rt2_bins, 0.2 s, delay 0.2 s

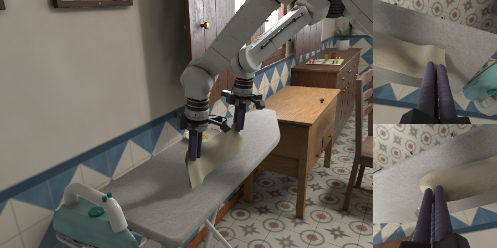R 628 -17 1004, 13 0 -99, -44 90 -6, 9. L 644 251 1004, 15 -1 -99, -44 89 -8, 9. Camera 157 949 1411, 55 -76 -34, -82 -57 -7

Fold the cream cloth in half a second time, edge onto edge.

0 124 133 131 137 136 104 245 148 128 131 129 129 104 255
